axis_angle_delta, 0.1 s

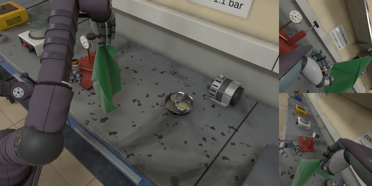R 318 -511 431, 14 1 -99, 99 4 14, 0, tips 15 35 139, 21 49 140, 4 48 140, -13 44 136, -27 47 121. L 391 -359 196, -45 -88 13, -89 45 -5, 46, tips 15 -11 139, 21 -73 141, 4 -73 141, -12 -73 136, -27 -76 120. Camera -406 -609 856, 73 -4 -68, -5 -100 0

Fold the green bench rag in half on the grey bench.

right position: 0.4 0.7 1.7; rotation: 0.01 0.01 1.00 6.5; thumb: 0.0 0.3 -0.1; index: 0.0 -0.2 -0.1; middle: 0.0 -0.1 0.0; ring: 0.0 0.1 0.0
left position: -1.7 -2.0 -1.5; rotation: -0.94 0.31 -0.13 7.8; gripper: 4.8; thumb: 0.0 0.1 0.0; index: 0.0 0.0 0.0; middle: 0.0 0.0 0.0; ring: 0.0 -0.1 0.0; little: 0.0 0.0 0.0
